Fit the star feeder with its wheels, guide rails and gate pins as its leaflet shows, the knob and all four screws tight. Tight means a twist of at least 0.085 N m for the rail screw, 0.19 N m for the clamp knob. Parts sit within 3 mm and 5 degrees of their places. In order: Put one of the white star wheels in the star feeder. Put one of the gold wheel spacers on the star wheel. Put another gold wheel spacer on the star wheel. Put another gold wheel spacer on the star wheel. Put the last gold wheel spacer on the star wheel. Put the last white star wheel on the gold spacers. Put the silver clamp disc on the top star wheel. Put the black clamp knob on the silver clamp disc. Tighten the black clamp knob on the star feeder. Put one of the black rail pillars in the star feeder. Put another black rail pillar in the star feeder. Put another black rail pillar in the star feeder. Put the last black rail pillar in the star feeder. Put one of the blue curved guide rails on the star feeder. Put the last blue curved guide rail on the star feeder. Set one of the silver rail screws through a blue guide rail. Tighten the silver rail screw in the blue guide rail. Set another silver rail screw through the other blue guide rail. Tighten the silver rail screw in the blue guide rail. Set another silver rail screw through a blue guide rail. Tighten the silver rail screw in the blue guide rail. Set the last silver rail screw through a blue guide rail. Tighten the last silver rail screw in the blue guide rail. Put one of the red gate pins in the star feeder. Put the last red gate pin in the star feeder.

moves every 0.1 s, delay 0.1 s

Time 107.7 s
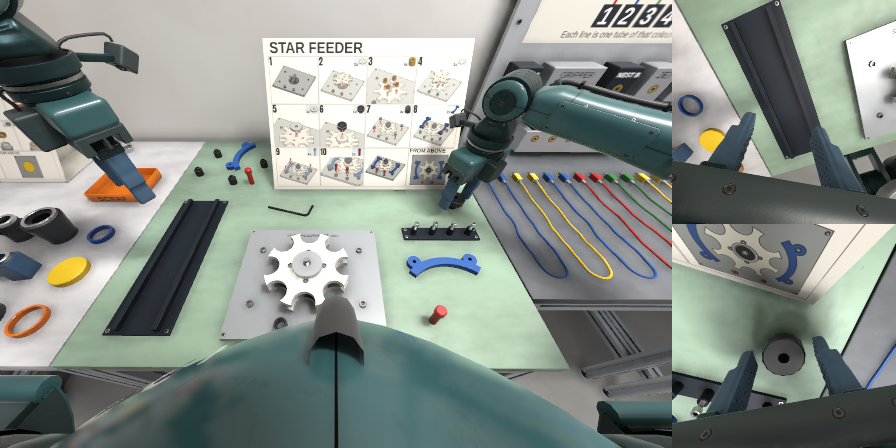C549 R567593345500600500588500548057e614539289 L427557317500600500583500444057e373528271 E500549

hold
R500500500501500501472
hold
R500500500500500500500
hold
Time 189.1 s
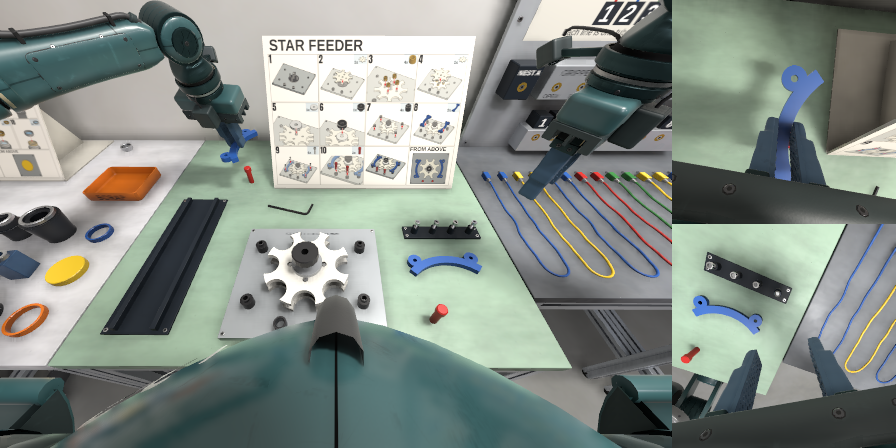C549 R573557316500600500582500557049e626527270 L445571373504595530599500485013e396524297 E500549

L502509502
L500504501
hold
L500500500
B499500500
B491504500
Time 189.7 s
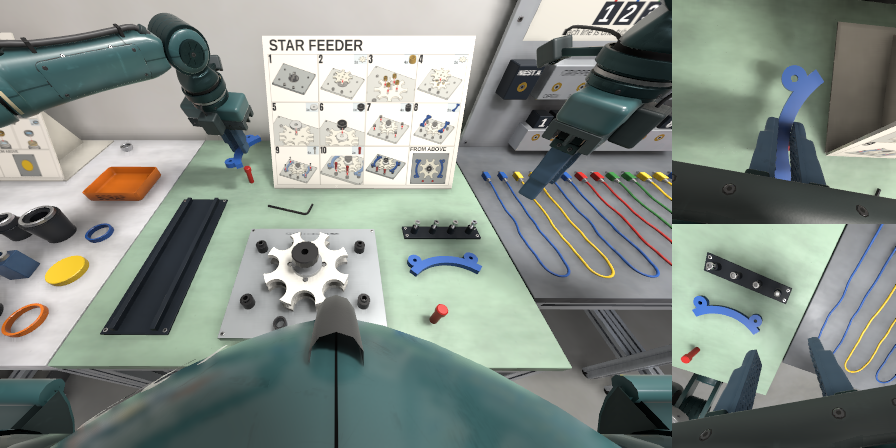C549 R573557316500600500582500557049e626527270 L446575373505595530599500485013e396525297 E500549

B478511500
B466516499
B461518499
B466515499
B479509500
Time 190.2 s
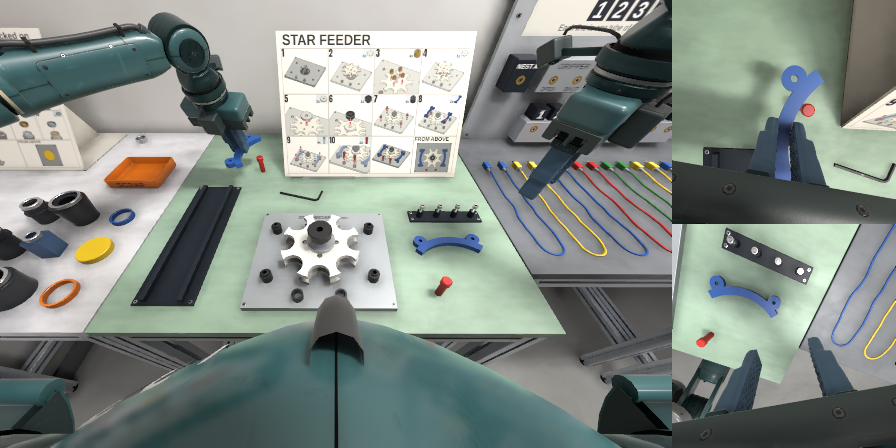C549 R573557316500600500582500557049e626527270 L446574373505595530599500485013e397525298 E500549

hold
hold
hold
hold
hold
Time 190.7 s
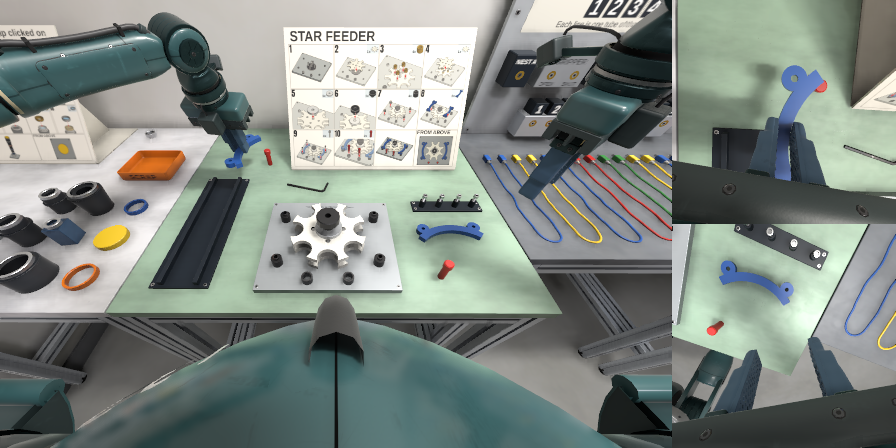C549 R573557316500600500582500557049e626527270 L446575373505595529599500485013e396525297 E500549

hold
L505500491500499500500
L510499481
L515499471500498500500
L519499463499497500500
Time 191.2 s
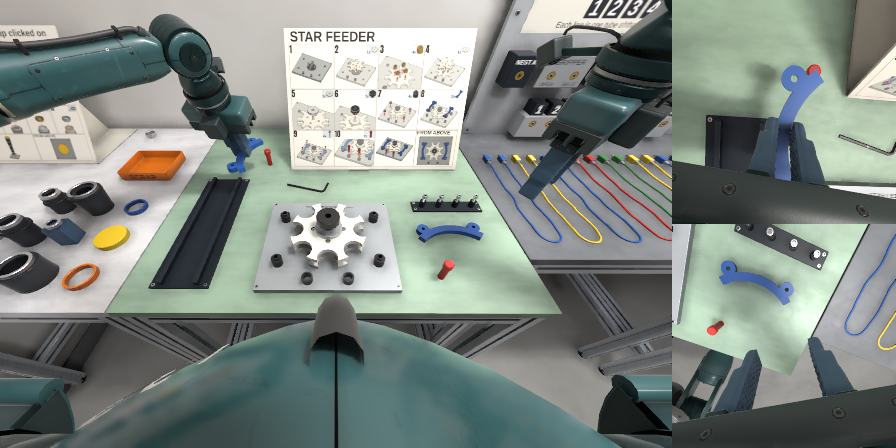C549 R573557316500600500582500557049e626527270 L449574368504595530599500486013e395524296 E500549

L524499455499496500500
L526499451499496500500e497491495
L528499448499496500500e500489497
L528499448499496500500e502491500
L527499449499496500500e507492504
